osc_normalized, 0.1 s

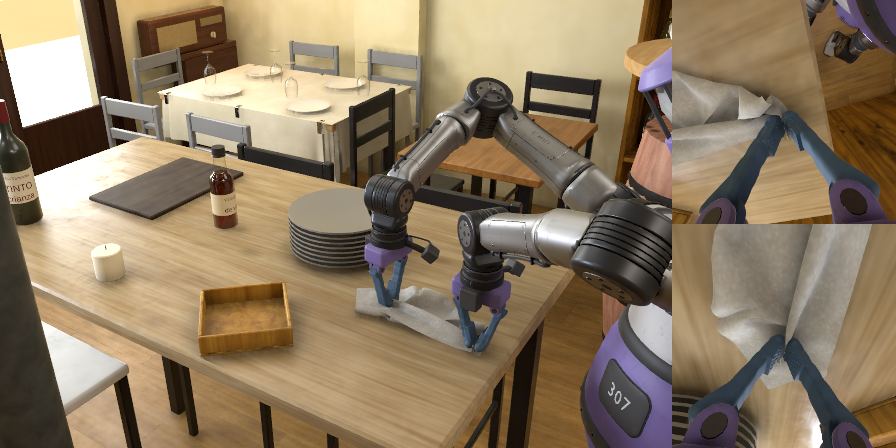R 455 -324 16, 0 0 -100, 82 58 1, 2. L 345 -154 18, 0 0 -100, -66 75 0, 2. Camera 738 739 711, -16 -88 -44, -98 19 -3

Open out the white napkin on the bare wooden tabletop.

[0.000, 0.000, 0.000, -0.006, 0.004, 0.000, 0.99, 0.000, 0.000, 0.000, 0.000, 0.000, 0.000, 0.97]
